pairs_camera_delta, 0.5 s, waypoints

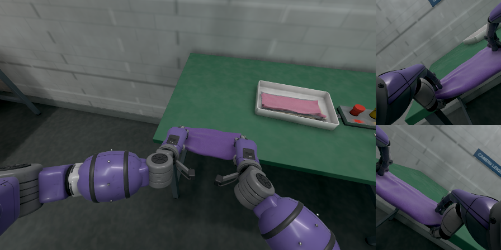R 179 100 618, 9 25 96, 19 -95 23, 41, tips 15 19 124, 23 74 125, 7 76 125, -10 40 66. L -19 66 645, 9 25 96, -19 96 -22, 27, tips 15 -27 124, 23 -68 125, 6 -69 125, -10 -41 63. Base. Head 12 50. Camera 541, 0 -64 -77

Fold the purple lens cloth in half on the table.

R: position x=-2 y=+4 z=-2 rotation rx=+2.1 ry=+0.4 rz=-0.3 grip=-41 thumb thumb_x=+4 thumb_y=+42 thumb_z=-16 index index_x=-2 index_y=-23 index_z=-6 middle middle_x=-1 middle_y=-22 middle_z=-8 ring ring_x=+0 ring_y=+0 ring_z=-2 | L: position x=+0 y=+2 z=+4 rotation rx=-0.4 ry=-0.1 rz=+0.1 grip=-1 thumb thumb_x=+0 thumb_y=+0 thumb_z=+0 index index_x=+0 index_y=+1 index_z=-1 middle middle_x=+0 middle_y=+0 middle_z=+0 ring ring_x=+0 ring_y=+0 ring_z=+0
